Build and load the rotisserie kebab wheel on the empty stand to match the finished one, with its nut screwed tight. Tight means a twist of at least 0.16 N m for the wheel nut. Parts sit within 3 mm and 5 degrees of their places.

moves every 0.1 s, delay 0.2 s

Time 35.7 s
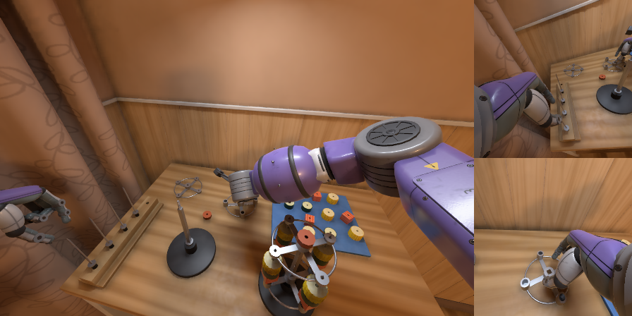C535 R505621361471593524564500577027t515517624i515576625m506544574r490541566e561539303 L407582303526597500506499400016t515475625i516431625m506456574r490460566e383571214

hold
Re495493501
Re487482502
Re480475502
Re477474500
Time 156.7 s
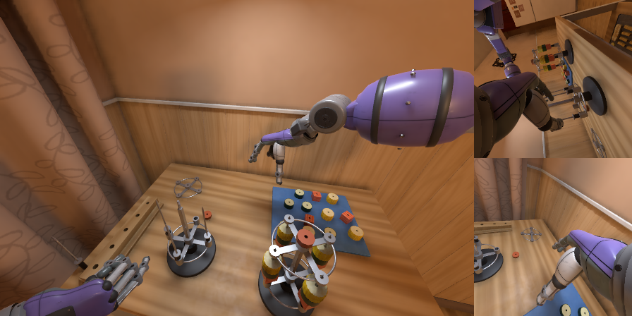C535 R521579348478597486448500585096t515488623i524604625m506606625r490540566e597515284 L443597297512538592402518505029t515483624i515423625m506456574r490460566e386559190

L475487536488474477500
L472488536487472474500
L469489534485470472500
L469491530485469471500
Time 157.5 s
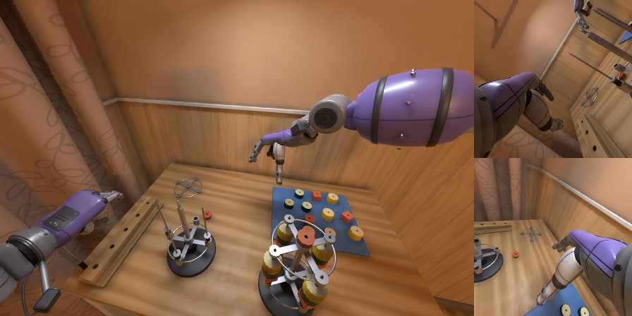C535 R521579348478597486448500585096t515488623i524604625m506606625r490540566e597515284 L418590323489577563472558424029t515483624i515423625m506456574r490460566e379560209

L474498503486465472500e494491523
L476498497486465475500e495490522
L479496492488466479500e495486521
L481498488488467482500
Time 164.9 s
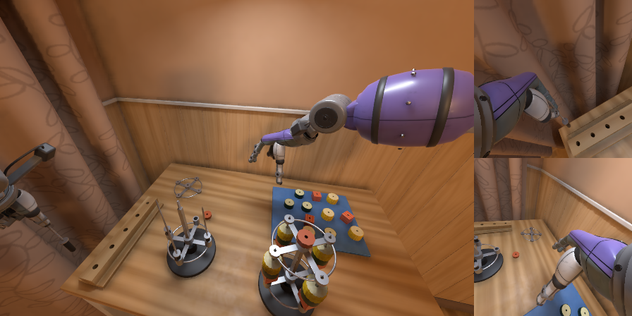C535 R521579348478597486448500585096t515488623i524604625m506606625r490540566e597515284 L397579308505599515595500468000t514462624i517449625m507455563r490458556e374540232

L515497513500513500500
L516498512500513500500
L516498512500513500500
L515498512500513499500
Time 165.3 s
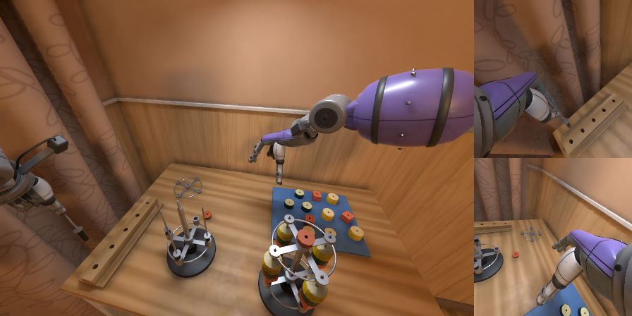C535 R521579348478597486448500585096t515488623i524604625m506606625r490540566e597515284 L404577313507599513587500450000t514462624i517449625m507455563r490458556e375531236

L515497512501512499500
L515497512501513500500
L516498512500513500500
L515498512500513499500
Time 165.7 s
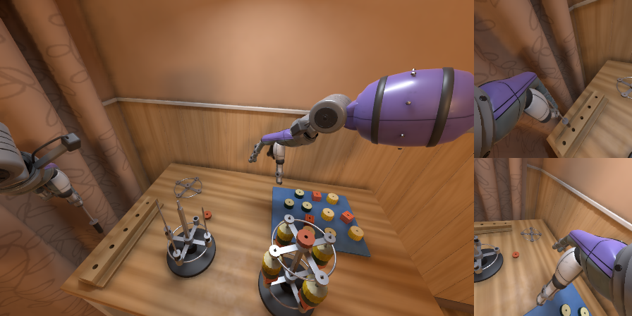C535 R521579348478597486448500585096t515488623i524604625m506606625r490540566e597515284 L411576319510599512576500434000t514462624i517449625m507455563r490458556e376525239

L515497512500513499500
L515497512500513500500e503492508
L515498512501512500500t503488496m500500499r499499499
L515497512501512499500
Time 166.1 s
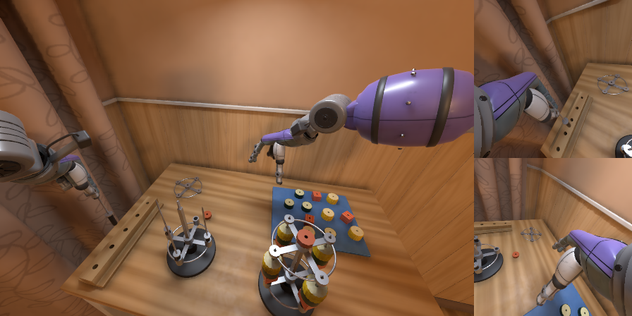C535 R521579348478597486448500585096t515488623i524604625m506606625r490540566e597515284 L418575324512599509561500421000t514462624i517449625m507455563r490458556e378519243

L516496512500513499500
L515497512500513500500
L515497513501513500500
L515498513500512500500
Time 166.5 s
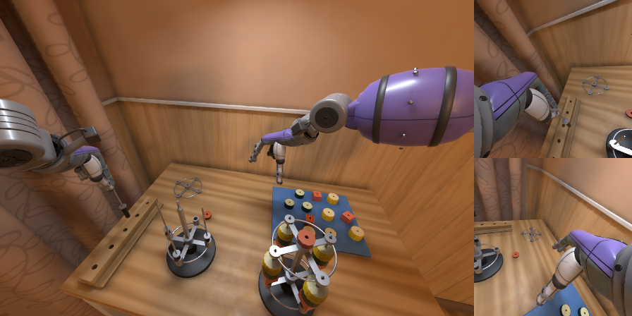C535 R521579348478597486448500585096t515488623i524604625m506606625r490540566e597515283 L425574328514599506545499410000t515462624i517449625m507455563r489457555e380514247

L515498513500513500500
L515498512500513499500
L515498510501512499500
L515498509501512500500
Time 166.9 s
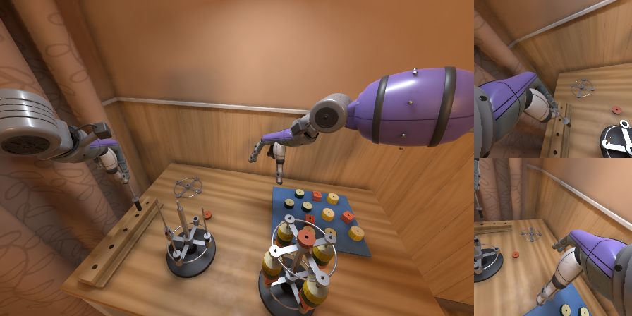C535 R521579348478597486448500585096t515488623i524604625m506606625r490540566e597515283 L432573334515599504526500403000t515462624i517449625m507455563r489457555e383510252

L515498507500513500500
L515499504500513500500
L515499502500512499500
L516500500500512499500
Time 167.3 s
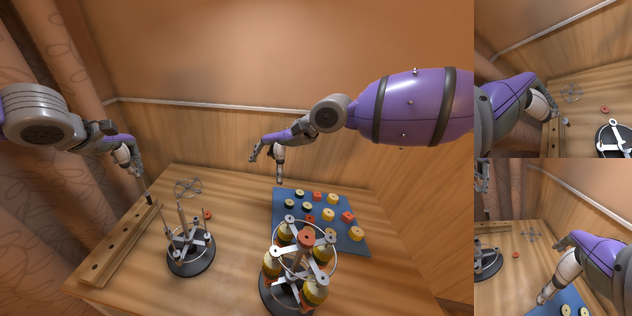C535 R521579348478597486448500585096t515488623i524604625m506606625r490540566e597515283 L439572338515599501507500400000t515462624i517449625m507455563r489457555e386508256

L516501499500513500500
L515502498500513500500
L515502497500513500500
L515502496500513499500
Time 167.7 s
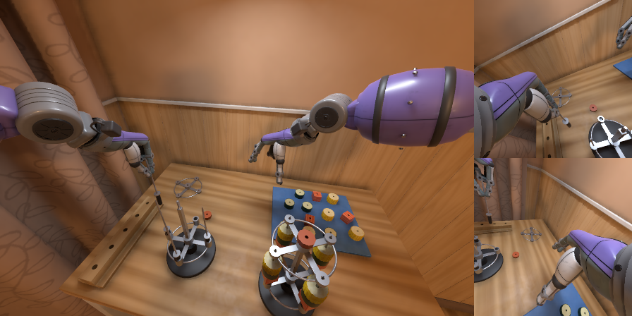C535 R521579348478597486448500585096t515488623i524604625m506606625r490540566e597515283 L446572337515599498488500401000t515462624i517449625m507455563r489457555e387507259

L515502497500513499500
L515503497500512500500
L516502498500512500500
L516502498500513500500
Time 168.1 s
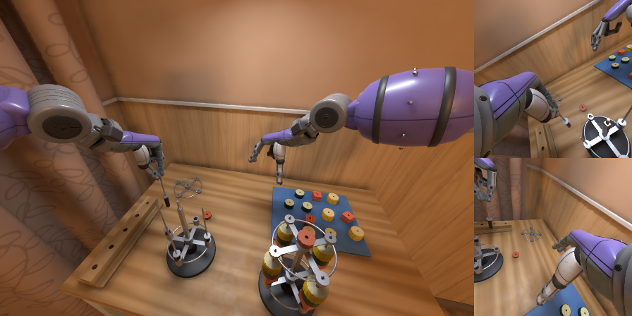C535 R521579348478597486448500585096t515488623i524604625m506606625r490540566e597515283 L452573336515599495468500405000t515462624i517449625m507455563r489457555e389507261

L516502498500513499500
L516502496500513499500
L512502497500510500500
L505501499
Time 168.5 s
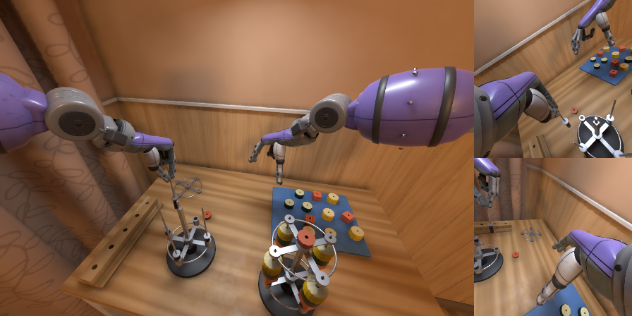C535 R521579348478597486448500585096t515488623i524604625m506606625r490540566e597515283 L459574335514599492451500413000t515462624i517449625m507455563r489457555e391508265

hold
L500500499
hold
L503501499500503500500
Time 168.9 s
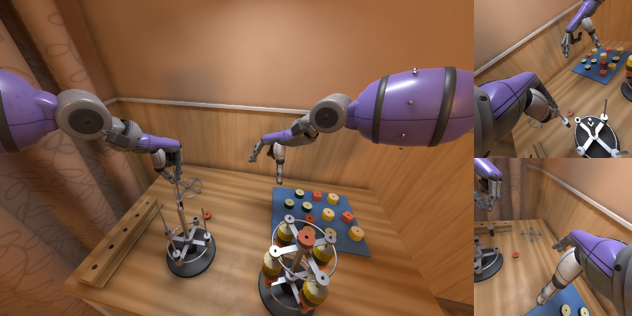C535 R521579348478597486448500585096t515488623i524604625m506606625r490540566e597515283 L461575334513599491445500416000t515462624i517449625m507455563r489457555e391508266

L509502498500507500500
L512504498500510500500
L512507498500510500500
L511509498500508500500
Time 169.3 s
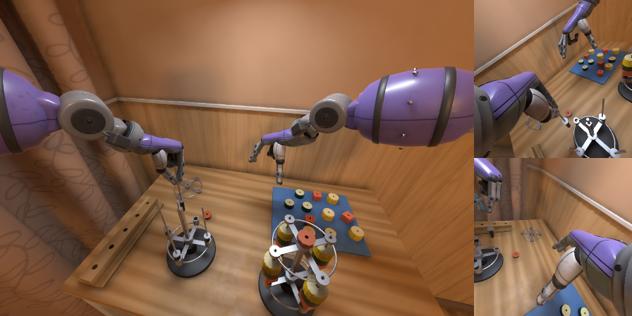C535 R521579348478597486448500585096t515488623i524604625m506606625r490540566e597515283 L464575333512599490440500420000t515462624i517449625m507455563r489457555e392509269

L509510498500506499500
L507510498500504499500
L505508499500503500500
L504505499500502500500
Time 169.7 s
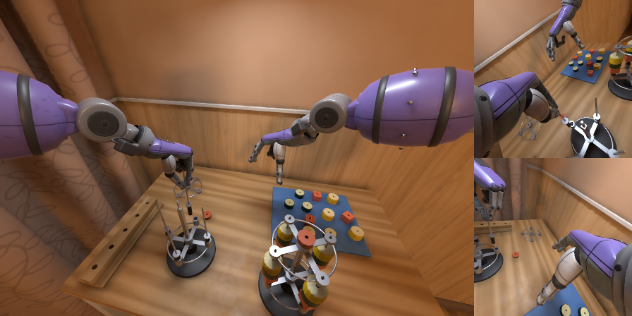C535 R521579348478597486448500585096t515488623i524604625m506606625r490540566e597515283 L468579332512599489431500428000t515462624i517449625m507455563r489457555e394511272

hold
hold
hold
L499501500501500500500
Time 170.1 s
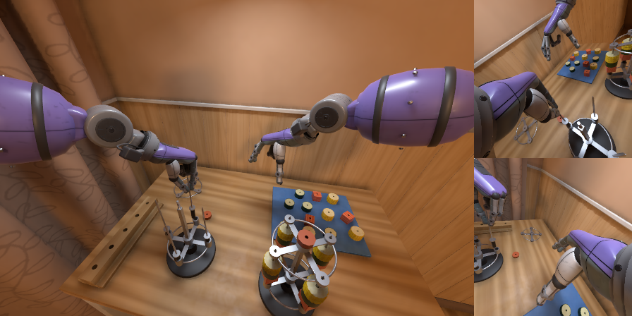C535 R521579348478597486448500585096t515488623i524604625m506606625r490540566e597515283 L470581332511599489429500429000t515462624i517449625m507455563r489457555e394512273

L499502500
L499503500501500499500
L499504500501500498500
L499504500502500498500
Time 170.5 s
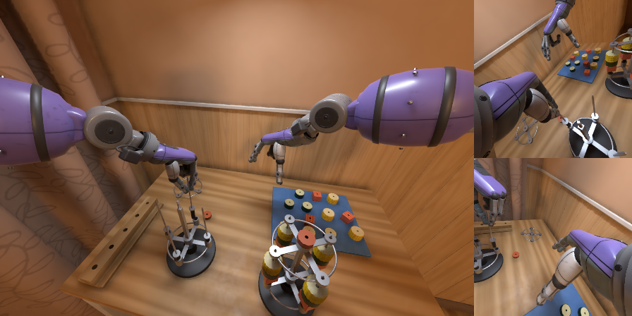C535 R521579348478597486448500585096t515488623i524604625m506606625r490540566e597515283 L469582332512599490429501429000t515462624i517449625m507455563r489457555e394512273

L500504500502500498500
L500503500
hold
hold
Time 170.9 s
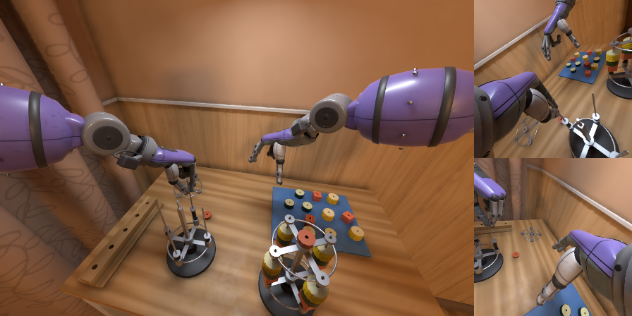C535 R521579348478597486448500585096t515488623i524604625m506606625r490540566e597515283 L469583332515599492429505429000t515462624i517449625m507455563r489457555e393514272

hold
L500501500
hold
L500501501
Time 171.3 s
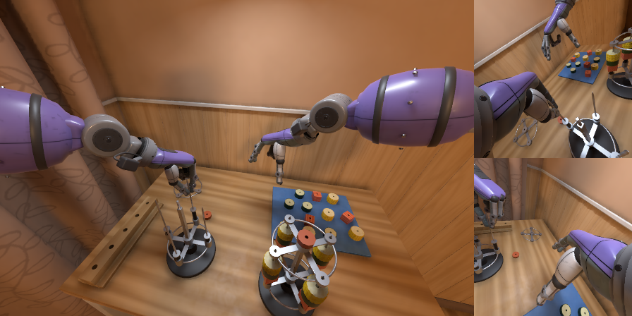C535 R521579348478597486448500585096t515488623i524604625m506606625r490540566e597515283 L469584332515599492429505429000t515462624i517449625m507455563r489457555e393514272

hold
hold
hold
L500501500
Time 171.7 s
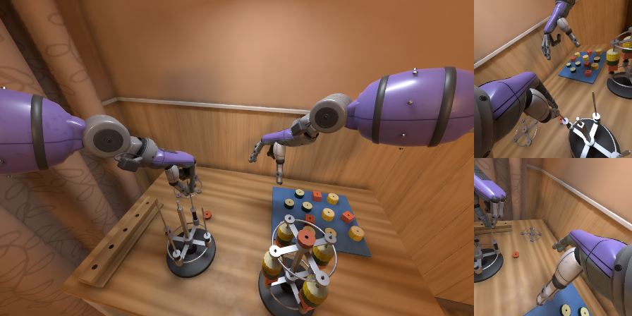C535 R521579348478597486448500585096t515488623i524604625m506606625r490540566e597515283 L469584332515599492429505429000t515462624i517449625m507455563r489457555e393514272

L500502500
L500502500
L500502500
L500502499
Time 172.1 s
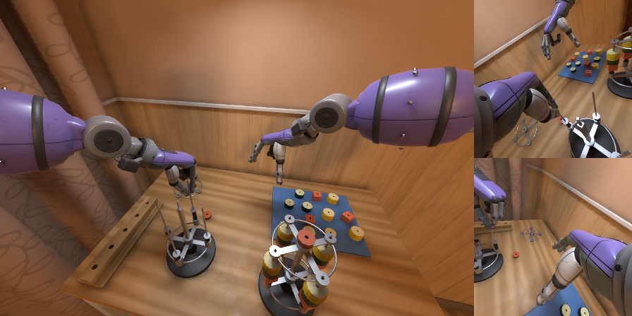C535 R521579348478597486448500585096t515488623i524604625m506606625r490540566e597515283 L469585332515599492429505429000t515462624i517449625m507455563r489457555e393514272

L500503499
L500503500
L500504500t503487496i502511496
L500504500
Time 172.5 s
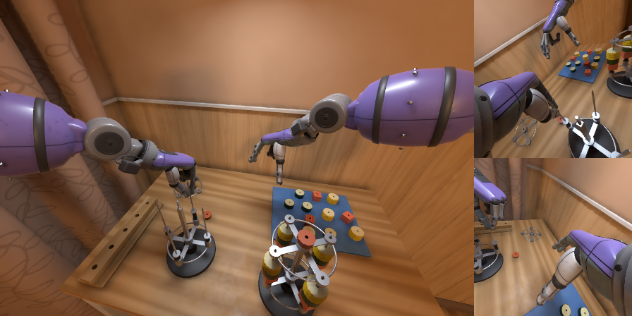C535 R521579348478597486448500585096t515488623i524604625m506606625r490540566e597515283 L469586332515599492429505429000t515462624i517449625m507455563r489457555e393515273

L500504500
L500504500
L500505500
L500505501
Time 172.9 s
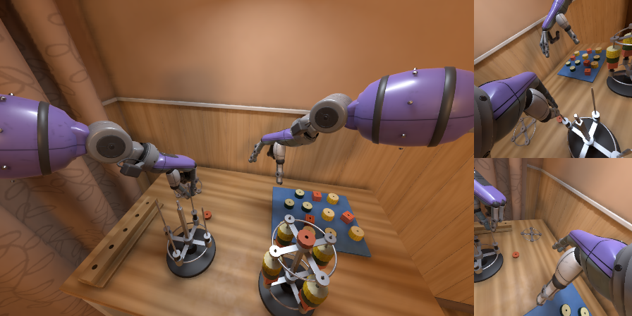C535 R521579348478597486448500585096t515488623i524604625m506606625r490540566e597515283 L469587332515599492429505429000t515461624i517448626m507455562r489457555e393515273

L500504501
L500503500
L500503500
L500503500
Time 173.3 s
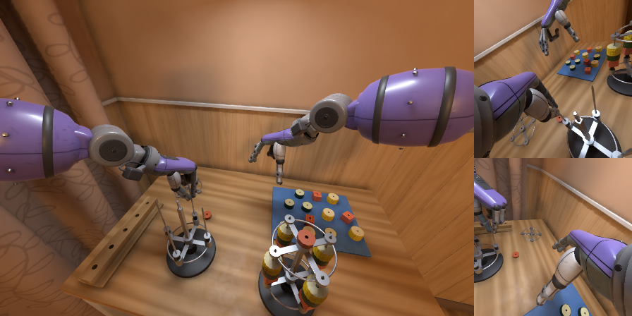C535 R521579348478597486448500585096t515488623i524604625m506606625r490540566e597515283 L469589332515599492429505429000t515461624i517448626m507455562r489457555e393516274

hold
hold
hold
Lt501494498i501506498
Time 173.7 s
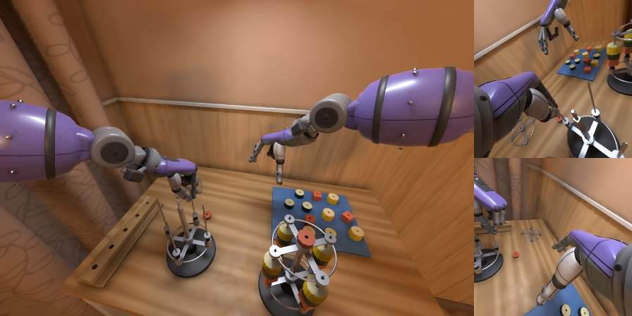C535 R521579348478597486448500585096t515488623i524604625m506606625r490540566e597515283 L469590332515599492429505429000t515461624i517448626m507455562r489457555e393516274

Lt500501500i500501500
Li500499500
Lt500502500i500499500
Lt500502500i500498500
Lt500502499i499494500
Lt501508500i498483500m500501504r500502504
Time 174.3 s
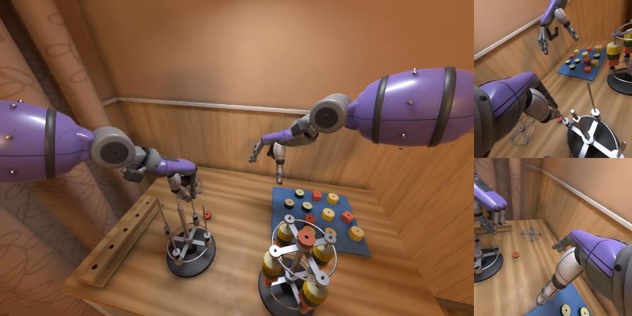C535 R521579348478597486448500585096t515488623i524604625m506606625r490540566e597515283 L469590332515599492429505429000t515464624i517448626m507455562r489457555e393516274

Lt500509500i497479499m500501506r501503506
Lt500505501i498489499r501502508
Lt500500501i500500499
Lt500498500m500500502r500500504
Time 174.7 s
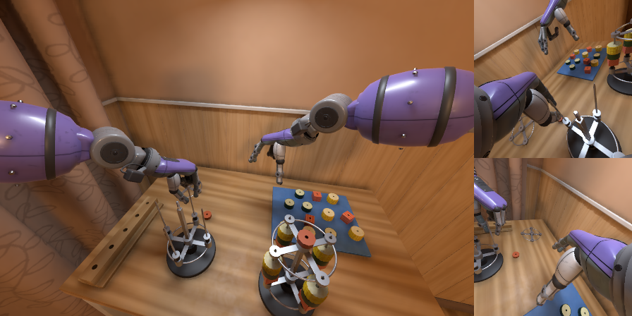C535 R521579348478597486448500585096t515488623i524604625m506606625r490540566e597515283 L469590332515599492429505429010t515471624i515435626m507456566r490459559e393516274

Li501504500m500500502
Li500502500m500500502
Lm500500502r500500501
Lm500500502
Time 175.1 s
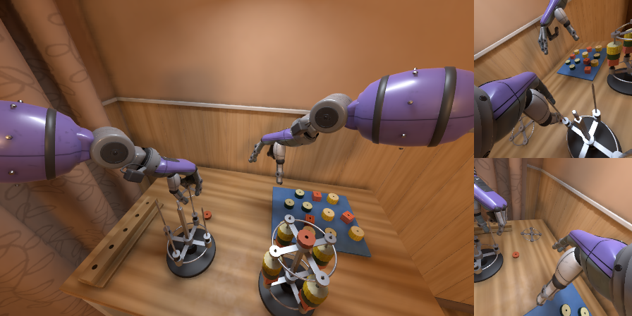C535 R521579348478597486448500585096t515488623i524604625m506606625r490540566e597515283 L469590332515599492429505429010t515471624i515435626m507456570r490460566e393516274

Lm500500502
Lm499500502
Rt500510502i500495501m500494500 L500498500m499500502
Rt500516502i500489501m500489500 L499495500m500500502
Rt500515501i500490500m500488500 L499491500
Rt500510500m500488500 L500487499
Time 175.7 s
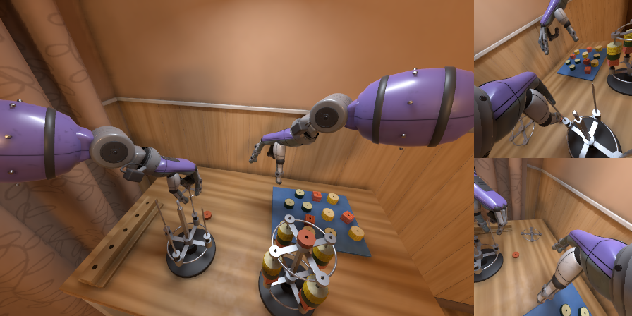C535 R521579348478597486448500585087t515497625i523597627m506600625r490540566e597515283 L469589332515599492429505429010t515471624i515435625m506457573r490460566e393516273

Rt500509499i500493499m500488500 L500482499
Rt500511500i500490500m500488500 L500478499
Rt500511500i500489500m500488500 L500474500501501500500
Rt500504500i500490500m500495500 L498471502
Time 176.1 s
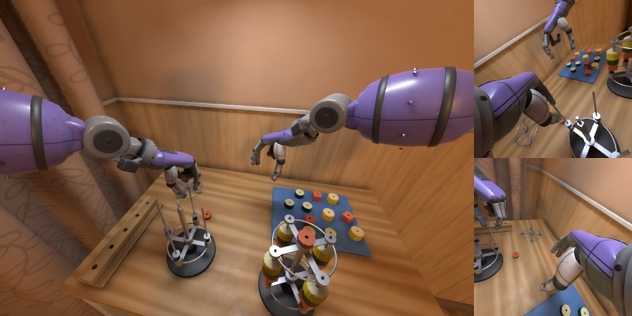C535 R521579348478597486448500585059t515511624i523586626m506585625r490540566e597515283 L469582332515599492429505429009t515471624i515435625m507457574r490460566e392513271

Rt500502500i500496500m500495500 L491473506502503500500
Rt500499500i500500499m500499500 L482482510504506501500
Rt501508499i500497499m500495499r500500499 L475490513505508501500
Rt500501500i500498500m500499500r500499500 L472495515505510501500
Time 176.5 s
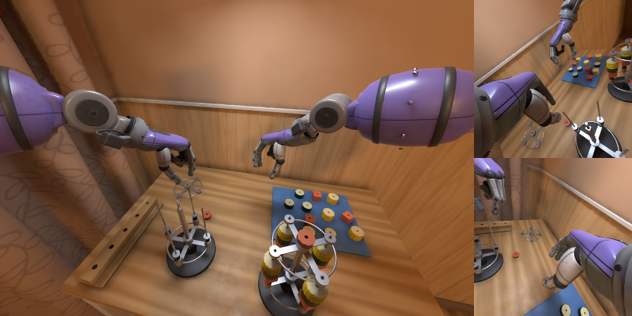C535 R521579348478597486448500585047t515516625i523578625m506577625r490540566e597515283 L465571335514599496426507433009t515471624i515435625m507457574r490460566e390513268

Rt500506499i500496500m500496499r500500499 L471498515506510502500
Rt500498500i500499500m500501500r500500501 L471499515507509502500
L473499515506509502500
L474499515505509502500
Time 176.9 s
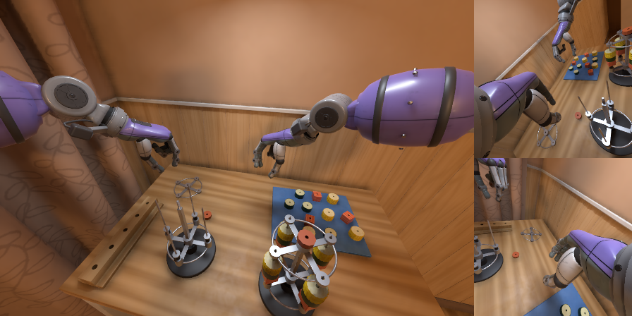C535 R521579348478597486448500585039t515521624i523575625m506574625r490540565e597515283 L452569341511599503417511446009t515471624i515435625m507457574r490460566e387518266

L477499513505508501500
L479500512505507501500
L482501510504506501500e502500503
L485500509503505501500
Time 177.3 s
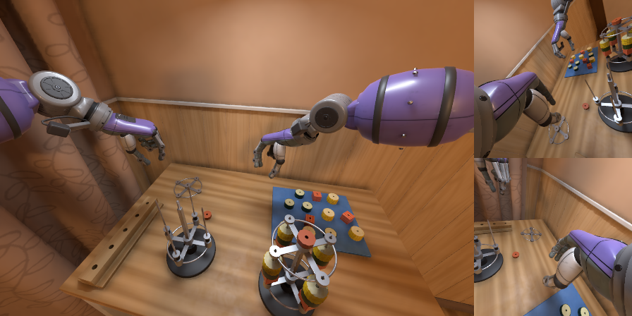C535 R521579348478597486448500585042t515518624i523575625m506576625r490540566e597515283 L442569348511599509410513458009t515471624i515435625m507457574r490460566e387522267

L488500508503504501500
L492500506502503501500
L495500503
hold
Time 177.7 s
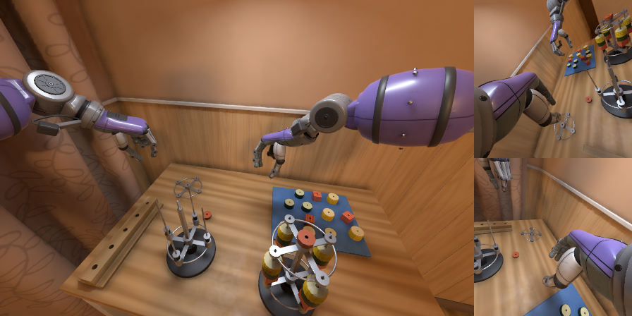C535 R521579348478597486448500585042t515518624i523575625m506576625r490540566e597515283 L436569351510599513408514464009t515471624i515435625m507457574r490460566e388522269

L500500500
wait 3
R498499499499501502500
R494498498498502504500
R490496497496503507500e498500501
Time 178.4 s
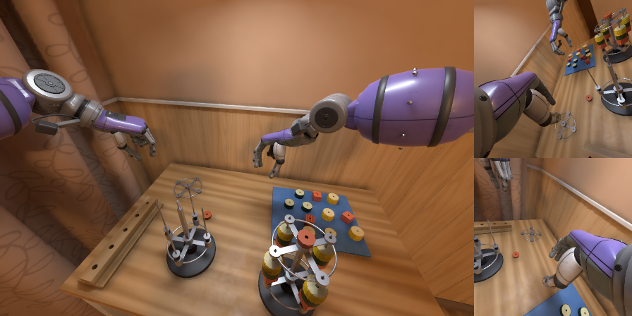C535 R521579348478596486448500585042t515518624i523575625m506576625r490540566e597515283 L436569352510599513408514464009t515471624i515435625m507457574r490460566e388522269

R485494496494504510500e498499501
R482492495492506513500e498500501
R480491494490508515500e499502502 L500502500500500500500
R478485495489510517500e499501501
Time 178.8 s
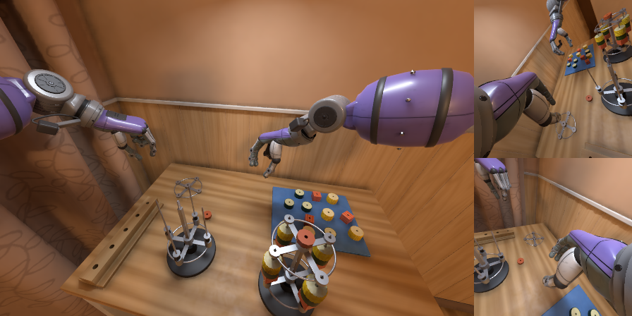C535 R515577346465592481453500588042t515518624i523575625m506576625r490540566e596516284 L436570352510599513408514464009t515471624i515435625m507457574r490460566e388522270

R476485496486511520500e499503503
R475478498484513523500e498501502
R476479500482515524500e498503503 L499501500
R477473504481517525500e498502502
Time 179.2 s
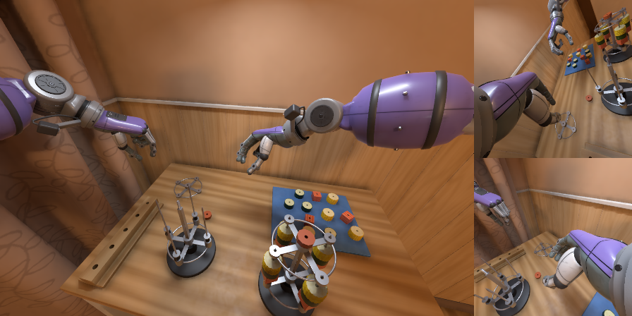C535 R504570344438574473466507594042t515518624i523575625m506576625r490540566e596516285 L436570352510599513408514464009t515471624i515435625m507457574r490460566e388522270

R481478507478518525500e498505503
R484475512476520527500e497503503
R489477516473522528500e497503503
R494482520471524527500
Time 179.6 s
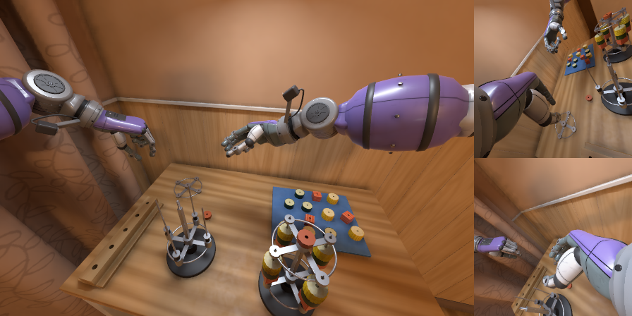C535 R494557346410535476485527595042t515518624i523575625m506576625r490540566e595516286 L436569352510599513408514464009t515471624i515435625m507457574r490460566e388521269

R499485523470525526500
R505493524469525525500
R510500526466527525500
R513509524465528523500e497504504
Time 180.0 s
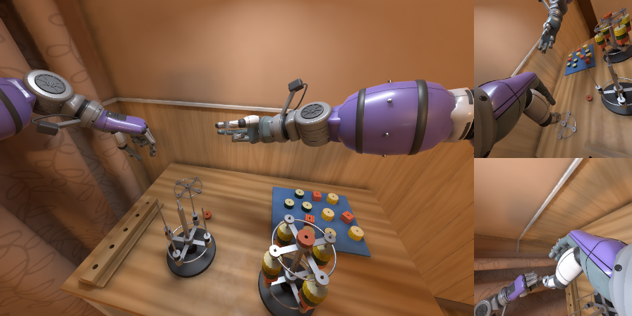C535 R492548357401491506499564577042t515518624i523575625m506576625r490540566e593518288 L435569352510599513408514464009t515471624i515435625m507457574r490460566e388522270

R516518521464529522500
R518527515462528521500
R518528511462527521500e496503503
R518534506461527521500e497507503
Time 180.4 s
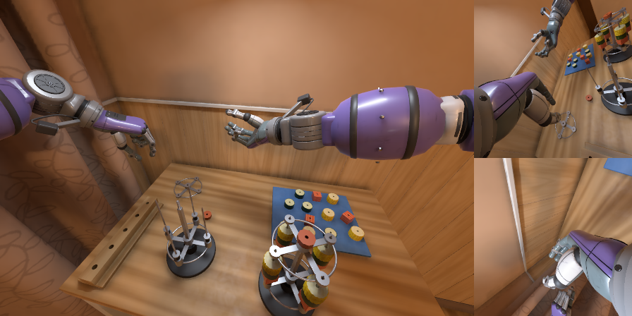C535 R499552368420475555495594534042t515518624i523575625m506576625r490540566e592519289 L436569352510599513408514464009t515471624i515435625m507457574r490460566e388522269

R520536502462527520500e499508502
R525539500461528520500e501509501
R530540497462529519500e505512500
R536545492461532519500e508517498
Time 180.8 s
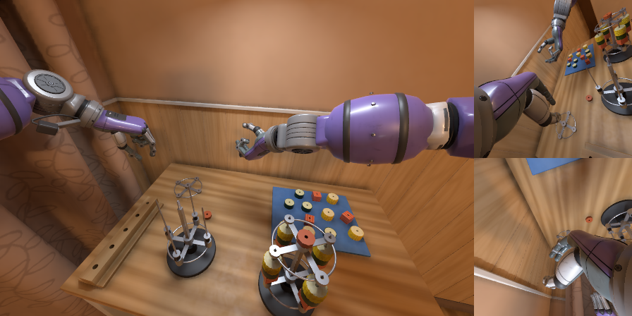C535 R509569372457500590467593485042t515518624i523575625m506576625r490540566e592523290 L436569352510599513408514464009t515471624i515435625m507457574r490460566e388522270

R540550485460533518500e511521495
R538547478461533517500e512520492
R534546471461531515500e512521492
R528540467463528514500e512520491
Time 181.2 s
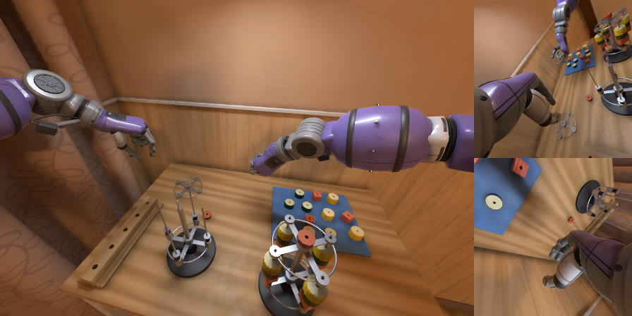C535 R527591367496548587430561463042t515518624i523575625m506576625r490540566e597531287 L436569352510599513408514464009t515471624i515435625m507457574r490460566e388521269

R522533465465526513500e511518491
R516523468469523512500e510515491
R511517470473519510500
R509513473475516509500
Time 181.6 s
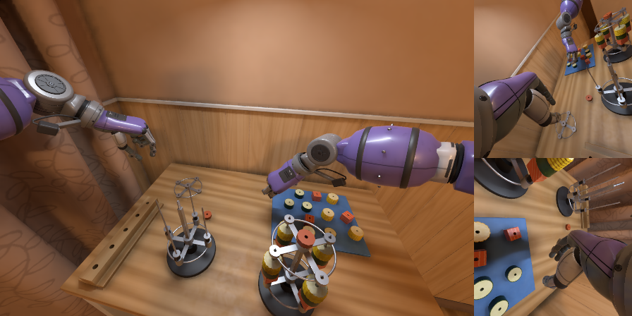C535 R538609351510587547407525474042t515518624i523575625m506576625r490540566e602539284 L436569352510599513408514464009t515471624i515435625m507457574r490460566e388522270

R506508478479513508500
R505505482483511507500
R503503486488508505500
R502502491491505503500
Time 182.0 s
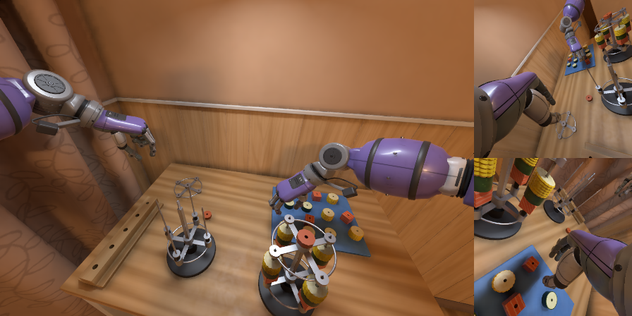C535 R542614338504599512400505492042t515518624i523575625m506576625r490540566e604543280 L435569352510599513408514464009t515471624i515435625m507457574r490460566e388522269

R501501495495503502500
R500500498
hold
R500500500500500500500
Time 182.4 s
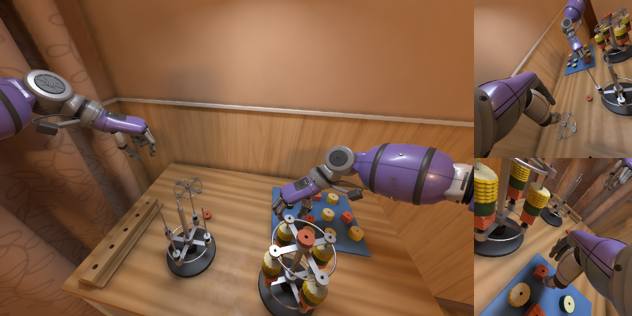C535 R542615334500600500400500499042t515518624i523575625m506576625r490540566e605545279 L435569352510599513408514464009t515471624i515435625m507457574r490460566e388522269

hold
R500501500
R500506501
R500512501
R500518501
R499521501
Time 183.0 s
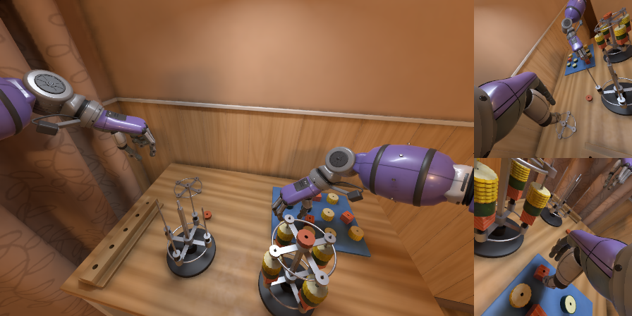C535 R542616334500600500400500499042t515518624i523575625m506576625r490540566e605546280 L436569352510599513408514464009t515471624i515435625m507457574r490460566e388522269

R499520500
R500515500
R500508500
hold
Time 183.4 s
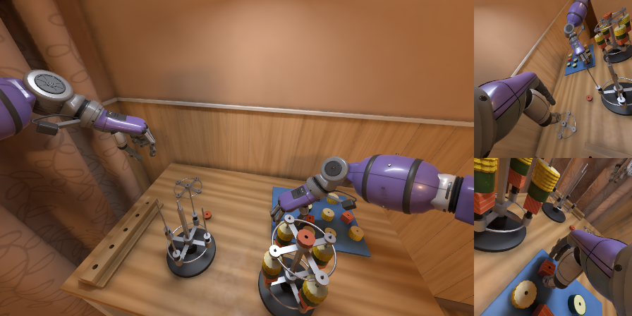C535 R542625334500600500400500499042t515518624i523575625m506576625r490540566e603550281 L435569352510599513408514464009t515471624i515435625m507457574r490460566e388522269

R500500500
hold
Rt500502500i500499500m500499500
Rt500507500i500493500m500493500
Rt500512500i500489500m500489500
Rt500504500i500496500m500495500
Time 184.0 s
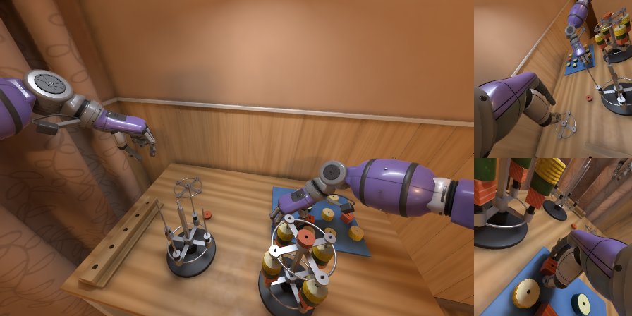C535 R542626334500600500400500499041t515519624i523575625m506575625r490540566e603551281 L436569352510599513408514464009t515471624i515435625m507457574r490460566e388522269

Rt500504499i500499500r500500499
Rt500508498i500498499m500498499r500500497
Rt501510498i500496499m500496499
Rt501508499r500500497
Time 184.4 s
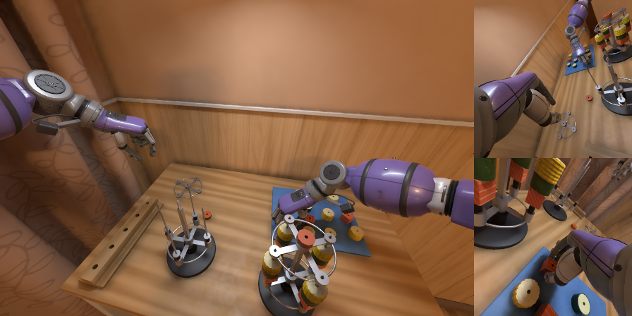C535 R542626334500600500400500499026t515527624i524568625m506569625r490540566e603551281 L436569352510599513408514464009t515471624i515435625m507457574r490460566e388522269

Ri499495500m500496499r500500497
Ri499495499r500500497
Rt500508498i499494499m500495499r500500497
Rt500509498r500501497
